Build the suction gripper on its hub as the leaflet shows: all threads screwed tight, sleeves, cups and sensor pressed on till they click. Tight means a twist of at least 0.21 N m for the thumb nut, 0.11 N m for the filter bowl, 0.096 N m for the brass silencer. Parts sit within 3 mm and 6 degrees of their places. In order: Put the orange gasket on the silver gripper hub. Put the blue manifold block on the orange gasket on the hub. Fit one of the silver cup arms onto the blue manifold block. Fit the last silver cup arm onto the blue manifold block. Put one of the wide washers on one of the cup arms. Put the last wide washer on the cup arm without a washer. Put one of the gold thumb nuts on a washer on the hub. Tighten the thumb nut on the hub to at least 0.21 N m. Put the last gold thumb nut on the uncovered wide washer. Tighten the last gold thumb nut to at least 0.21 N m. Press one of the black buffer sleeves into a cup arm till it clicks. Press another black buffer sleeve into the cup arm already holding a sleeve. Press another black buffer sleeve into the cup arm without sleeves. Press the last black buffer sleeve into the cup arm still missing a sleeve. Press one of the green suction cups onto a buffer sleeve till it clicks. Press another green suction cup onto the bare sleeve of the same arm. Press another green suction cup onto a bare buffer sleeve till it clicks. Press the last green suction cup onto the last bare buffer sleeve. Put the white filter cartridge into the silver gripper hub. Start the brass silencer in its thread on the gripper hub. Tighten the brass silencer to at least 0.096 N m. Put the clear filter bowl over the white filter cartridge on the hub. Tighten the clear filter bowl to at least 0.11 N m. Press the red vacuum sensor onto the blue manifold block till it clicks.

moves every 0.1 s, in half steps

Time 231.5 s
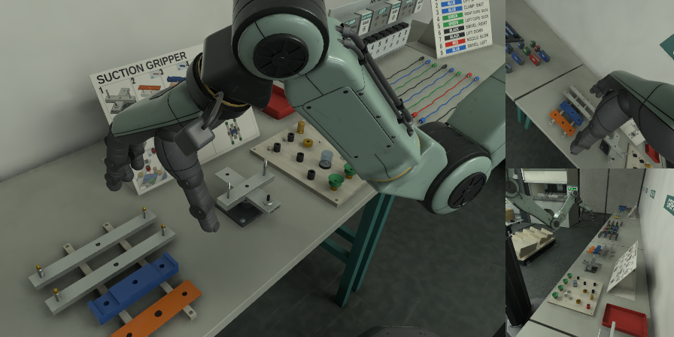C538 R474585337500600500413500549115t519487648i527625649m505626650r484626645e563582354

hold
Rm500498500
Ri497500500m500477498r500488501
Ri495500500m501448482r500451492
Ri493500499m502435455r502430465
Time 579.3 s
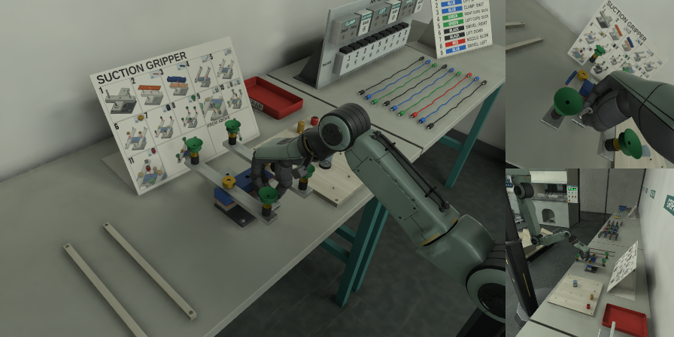C538 R515651415497600502428497569010t519541649i531570650m508571650r486551567e599622339

R500498500500498500500t500499500i500501500m500501500
R500488500t500497500i500503500m500503500
R500478500500502500500t500494500i500508500m500507500r500499504
R500468500i500507500r500499506
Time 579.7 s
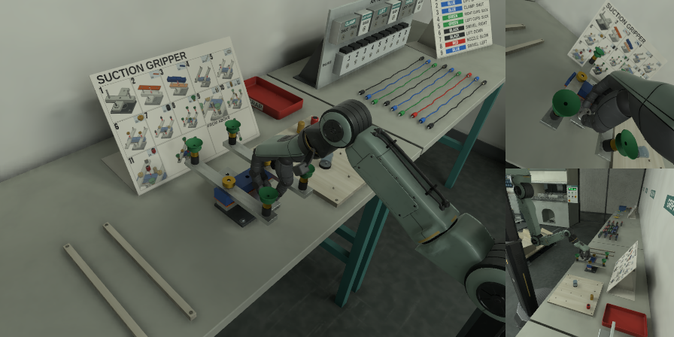C538 R515648415497600502427497569017t519538649i531574650m508574649r486551568e599622340

R500464500500502500500m500504500r500499508
R500478500500502500500i500501500r501499507
Rr501499506
Rr501499504
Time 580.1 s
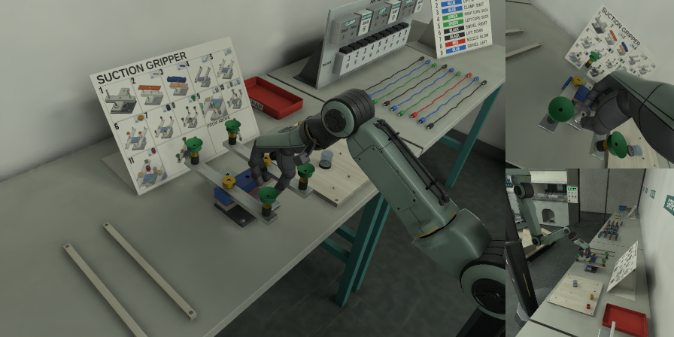C538 R515644415497600502428496570024t519535649i531578650m508578650r487549577e598621341

hold
hold
Rt500495501i499507502m500496498
R500498500t500480503i497522504m498482483
Rt500465501i493536501m499473461
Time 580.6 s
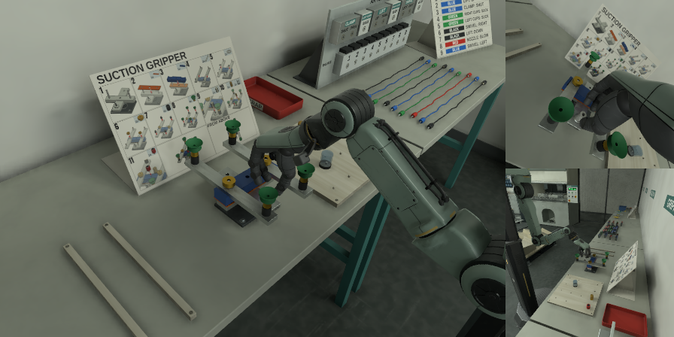C538 R515644415497600502428497570031t519529650i530587653m507571645r487549579e598621341

Rt501463499i494537497m500479453
Rt500470496i493525495m501492463
Rt500484497i494512496
Ri496504498m501500493
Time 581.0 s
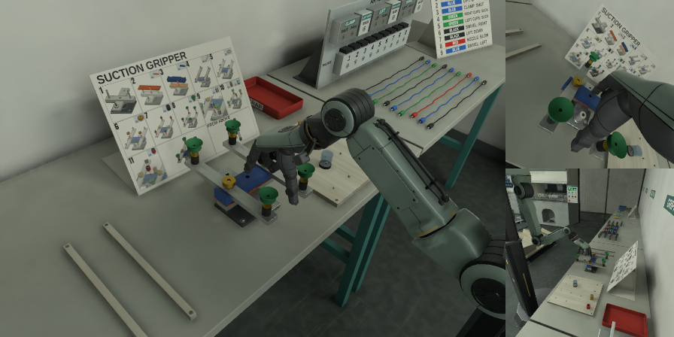C538 R515643415497600502428497570079t519489648i521624649m507551595r487549579e598621341

Rm501501495
R500498500t501502501i500498501m500501496
R500488500t500506501i500496501
R501474502t500509501i500493500
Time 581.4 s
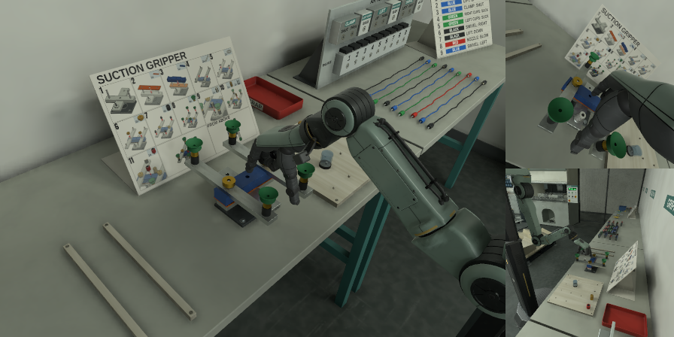C538 R515642415497600502428496570078t520489648i520620650m508552590r487549579e597621341

R499458512t500511501i500490500
R499448523500498500500i500490499
R500450543501496497500t500506499i500490500
R501458561501496497500t500504498i500490500
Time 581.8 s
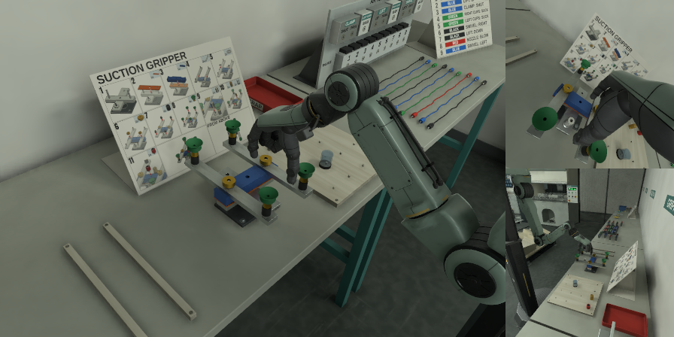C538 R515632420498600503427496568059t520501650i520607650m508552590r487549579e592620348

R502470572501494497500t500507499i500490500
R507480576502494499500t500509500i500489500
R509488577502494499500t500510500i500489500
R510494578504494498500t500511500i500489500
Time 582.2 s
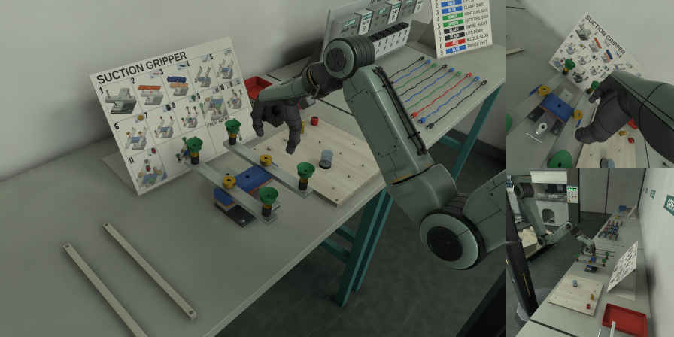C538 R516627437499600503424497565043t520510649i520594650m508552590r487549579e586616360

R512500578504494498500t500511500i500489500
R516506577504494498500t500511500i500490500
R518508576504494498500t500510500i500495500
R520510576504494500500t500510500i500496500
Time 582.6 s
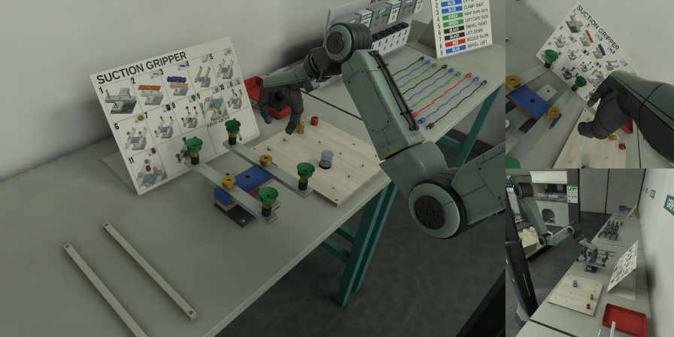C538 R519628452500600505421497562026t520522649i520583650m508552590r487549579e584611371

R522514575504494500500t500499500
R524516574504496498500t500502499i501492499m500500498r500500499
R525518573504496498500t500501500i500499500m500501500r500500501
R524522571504494500500t500505500
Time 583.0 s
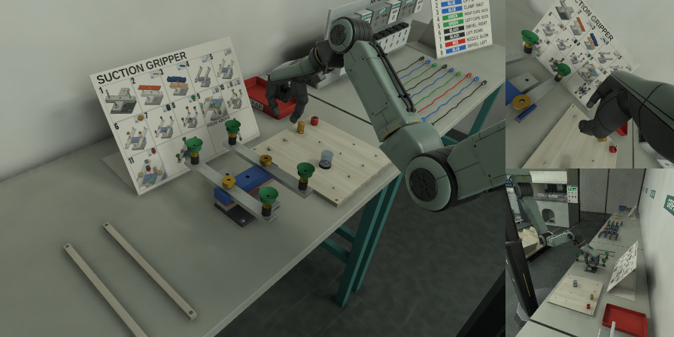C538 R524632471502600507418497557018t520527648i521578650m508552589r487549579e585606381

R528524569504494500500t500504500
R530526568504494498500t500501500i500499500
R531528567504494498500t500504499i500494499m500500498r500500498
R533530566504494500500t500499500i500499500m500499500r499500500
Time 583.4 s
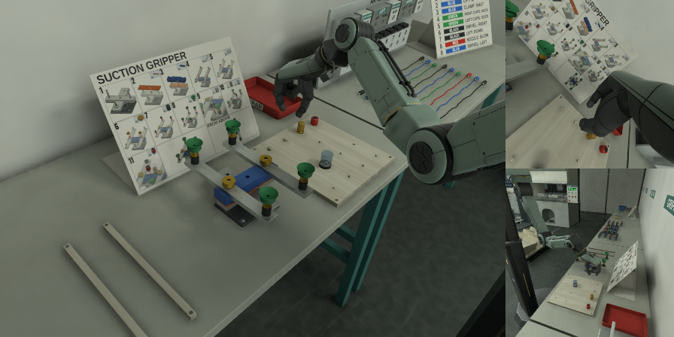C538 R531638486502600508415498553016t520531648i521578650m508553589r487549580e586600391

R534532563504494500500t500501500i500502500
R534536559504494500500m500500501r500500501
R534540555
R532542551502498499500
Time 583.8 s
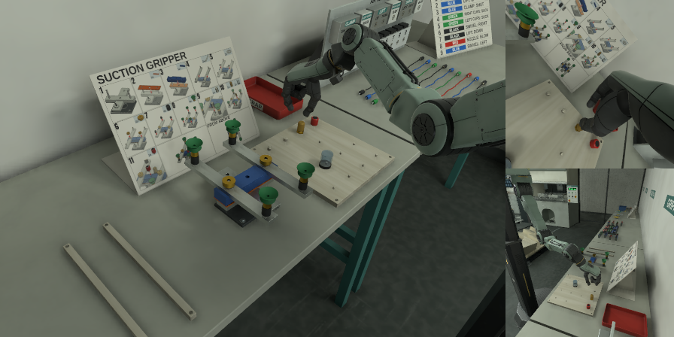C538 R538646500502599510413497550016t520531648i521580650m508552589r487549580e589593401

R524540537502498499500
R518536525
R508530511
R504518503
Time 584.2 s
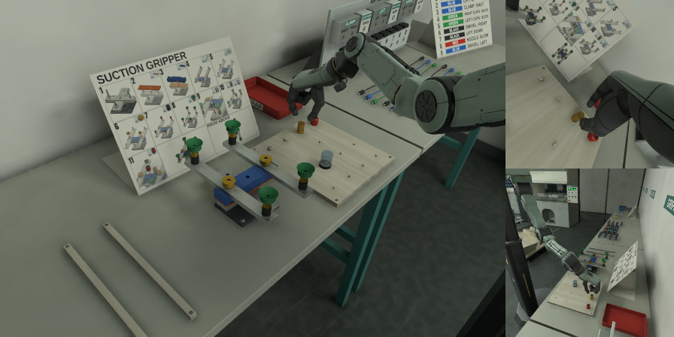C538 R542654506502599510413497549016t520532648i521580650m508553589r487549580e590586407

R502510499
R500506500
hold
hold
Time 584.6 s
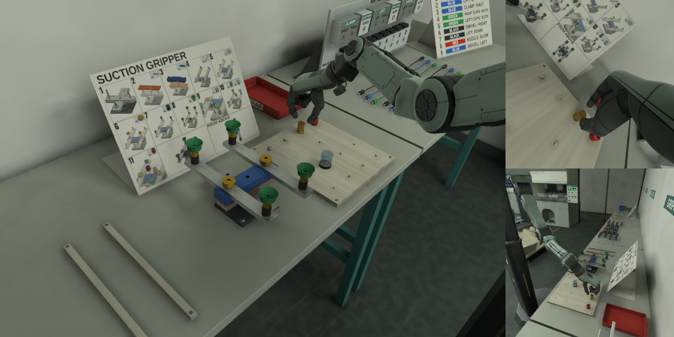C538 R543655506502599511413497549016t520532648i521580650m508553589r487549580e590586407

hold
hold
R500510500502498499500
R500522500
R499526498
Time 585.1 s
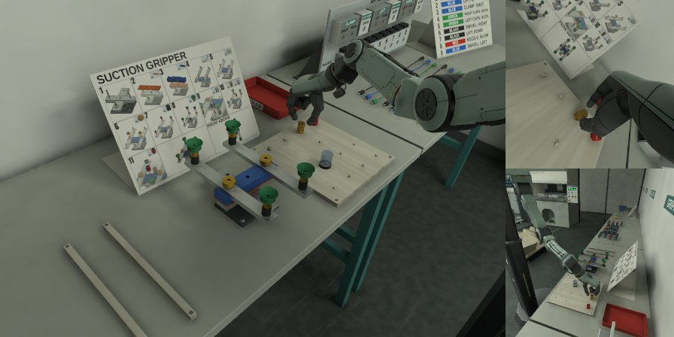C538 R543658506503599511412497548016t520532648i521580650m508553589r487549580e590586407

R500524500501500502500t500501500i500499500
R500514500t500505500i500496500
R500504500
Ri500496500
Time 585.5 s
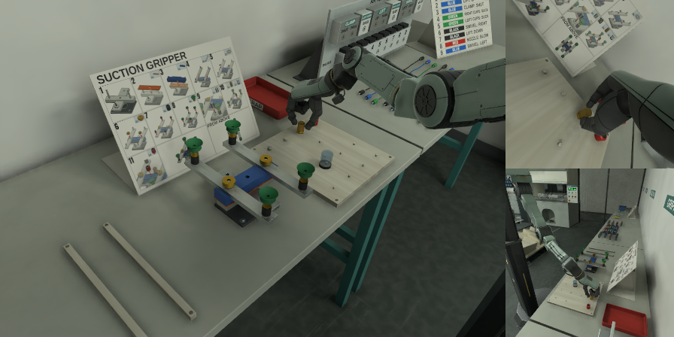C538 R542661507502599512412496548011t520535648i521577650m508553589r487549580e589585408

Rt500503500i500496500
Rt499503500i500496500
Rt500504500i501495500
R502498499t500502499i500497499
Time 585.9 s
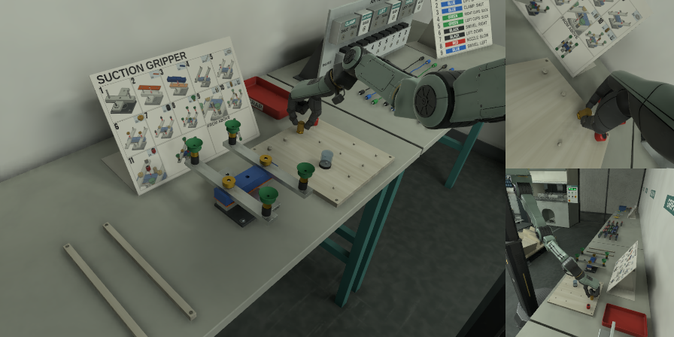C538 R542661507502599512412496548007t519537649i521574650m508553589r487549580e589585408

R501484497t501507498i501493498m500500497r500500497
R498466492500498500500t502512496i502488496m500500496r500500496
R491452475500492500500t502514496i502488496
R486448457500484500500i502487496m500500496r500500497
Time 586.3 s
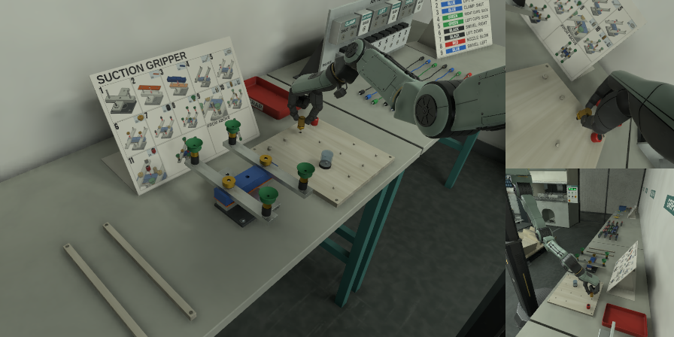C538 R542655504502599512411496546006t520538648i521573650m508553586r487549576e590589404

R481452444500474500500m500500496r500500497
R478458442497468499500m500500496r500500497
R472464440497464499500m500500496r500500497
R469468442498464501500m500500496r500501497
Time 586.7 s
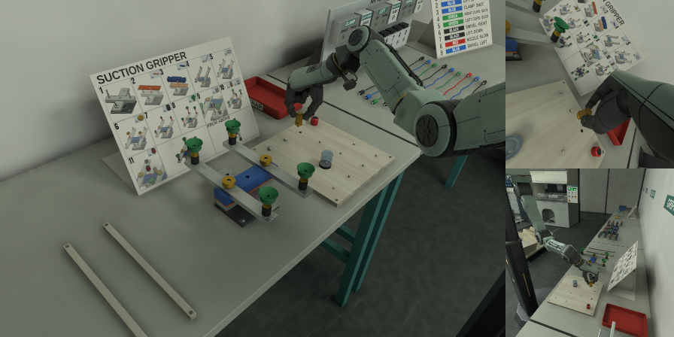C538 R538646493500599513404496528006t520538648i521573650m508553582r487549573e590595399

R468470440498464501500
R468472440497464499500m500500497r500501497
R465474439497462499500
R462476441498462501500m500501497r500501497
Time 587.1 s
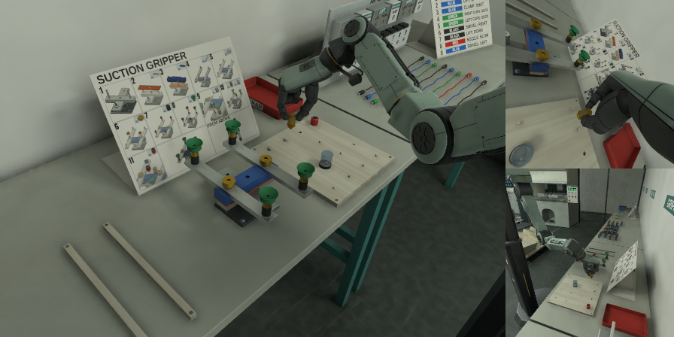C538 R530639478496599512400496498006t520538648i521573650m508553577r487550569e587596396

R461478444498464501500
R457480441497464499500
R455482442497462499500
R452484444498462501500
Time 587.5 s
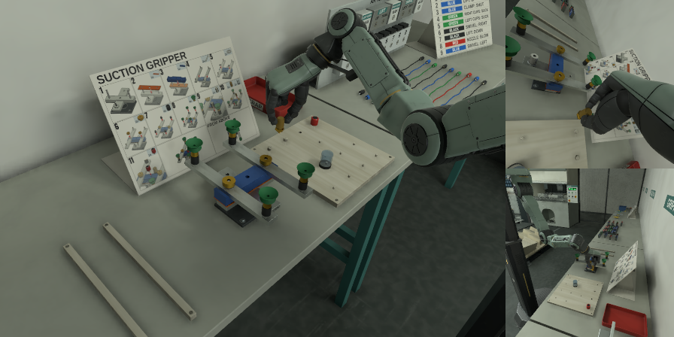C538 R520634466493599510405497470006t520538648i521573650m508554575r487551567e583596395

R451486447498464501500
R451490447497464499500
R449494448497464499500
R446498450500464500500
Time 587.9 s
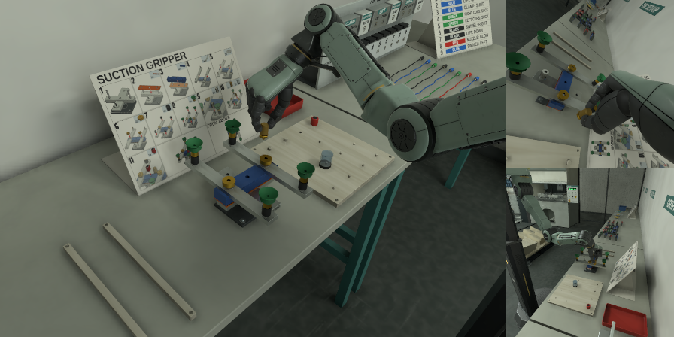C538 R510632454491599508416496445006t520538648i521573650m508554575r487551567e575593395

R445502452500464500500
R446508454498464501500
R446520459498466501500
R447534460500470500500
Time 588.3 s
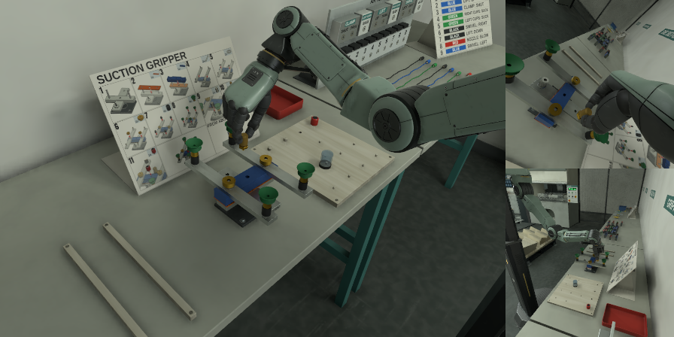C538 R499634445489599505432496427006t520538648i521573650m508554575r487551567e566588396

R456542469500478500500
R469546480500486500500
R486540491
R496526497501498502500
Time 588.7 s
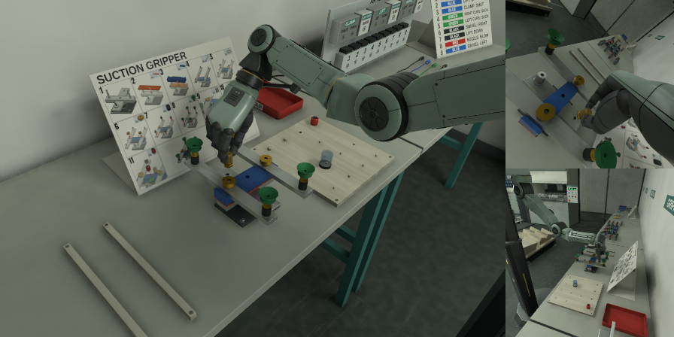C538 R490645439489599503444497417006t520538648i521573650m508554575r487551567e560583396

R500516500
R500512500
R500508500
R500504500
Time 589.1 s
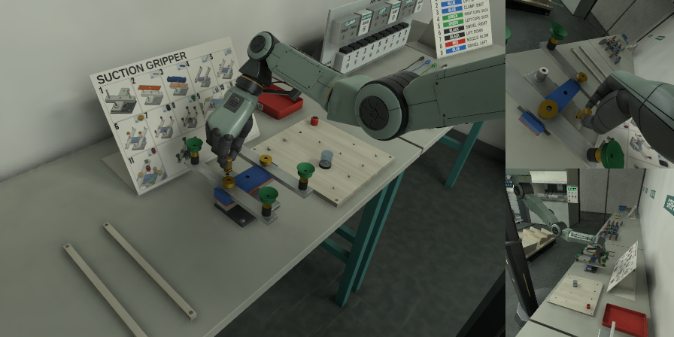C538 R490648439488599503444496417006t520538648i521573650m508554575r487551567e560583396

hold
hold
R502500499
hold
hold
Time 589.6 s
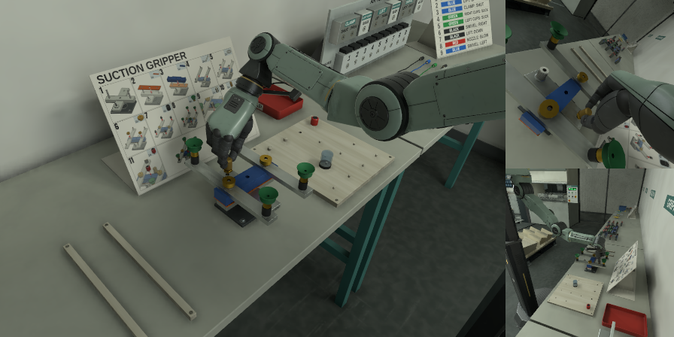C538 R490648439488599504444496417006t520538648i521573650m508554575r487551567e560583396

R500500500498500501500
R500502500496500502500
R500504500496500502500t503514496r499501500
hold
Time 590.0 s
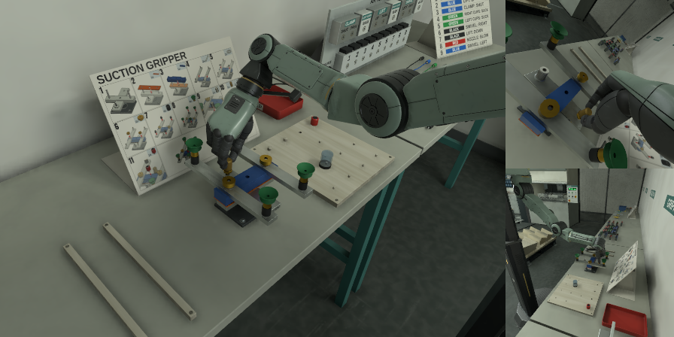C538 R490648439488599502444494417006t520538648i521573650m508554575r487551567e560582397

R500504500
R500504500
R500504500
R500504500500502500500
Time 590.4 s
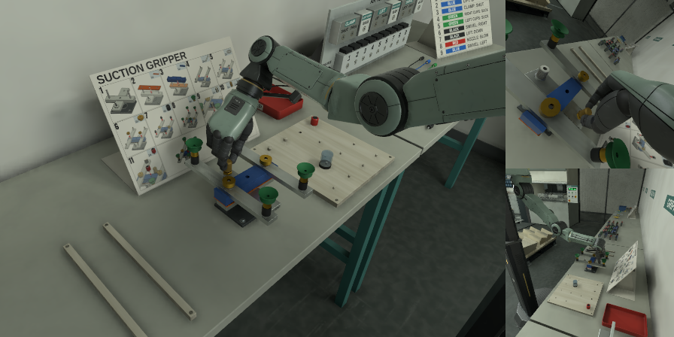C538 R490649439487599501444494417006t520538648i521573650m508554575r486552567e560582397

R499502498500518500500
R499502498500536500500
R501500497501544502500
R501500497501546502500
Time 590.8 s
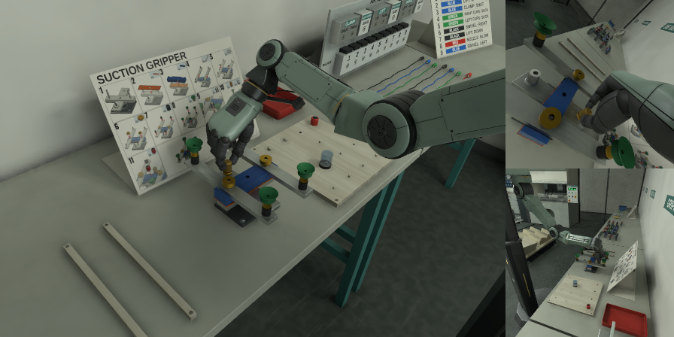C538 R490650439488599504427494432006t520538648i521573650m508554575r486552567e565591391

R499502498500552500500
R499502498500562500500
R499502498501570502500
R499502498501570502500
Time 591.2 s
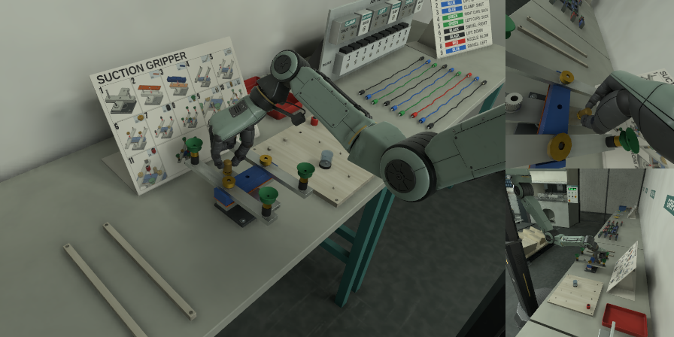C538 R490650439491599508407494464006t520538648i521573650m508554575r486552567e573604379

R499502498500568500500
R497502499502568499500
R497502499502566499500
R497502499503564501500
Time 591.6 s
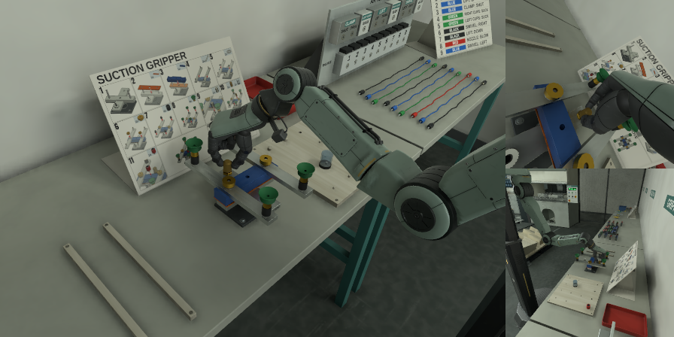C538 R490650439496599512401495516006t520538648i521573650m508554575r486552567e577611367

R497502499503562501500
R497502499502562499500
R498502501500562500500
R498502501502562499500
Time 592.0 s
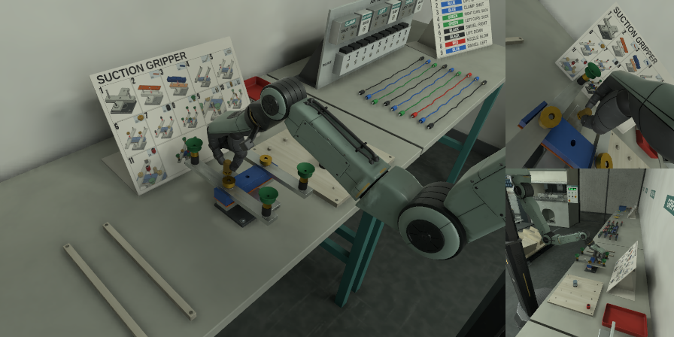C538 R490650439502599512423494564006t520538648i521573650m508554575r486552567e576613360

R498502501502562499500
R498502501502562499500
R498502501502564499500
R498502501501566497500
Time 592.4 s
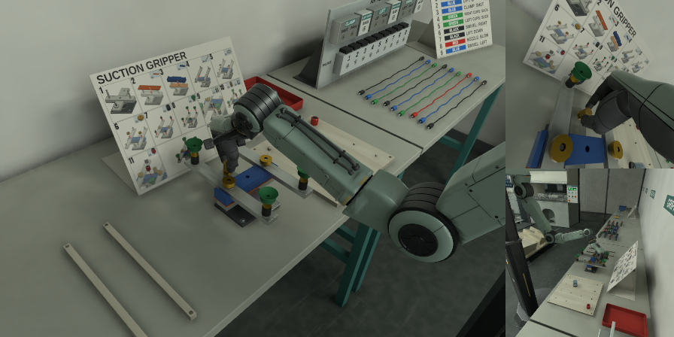C538 R490650439507599510461494592006t520538648i521573650m508554575r486552567e570611358

R498502501501570497500
R498502501501574497500
R499500503499574498500
R499500503499568498500
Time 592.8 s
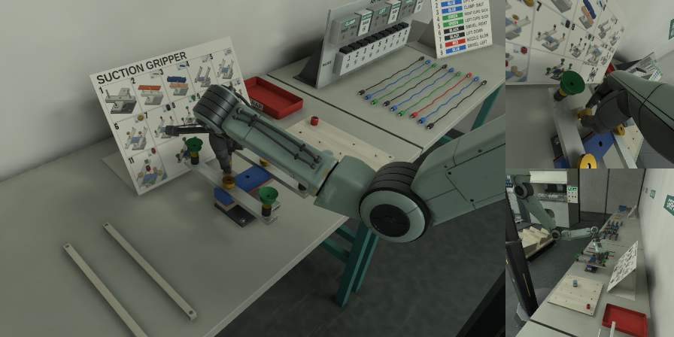C538 R490650439511599505507494600006t520538648i521573650m508554575r486552567e557603362

R499502503501562497500
R499502503501556497500
R501500502499536498500t505513497
hold
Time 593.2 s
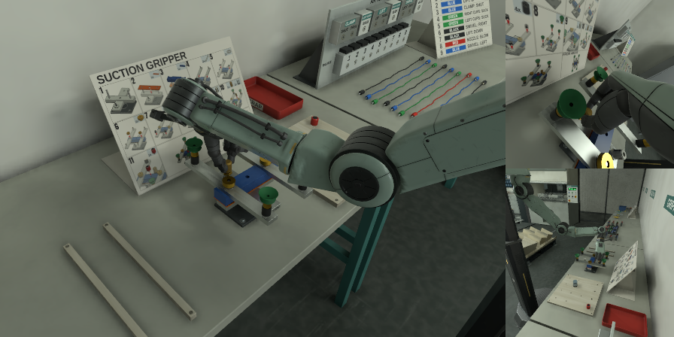C538 R490650439513599500550494586006t519538648i521572650m508554575r486552567e545593367

hold
hold
R500500500500500500500
hold
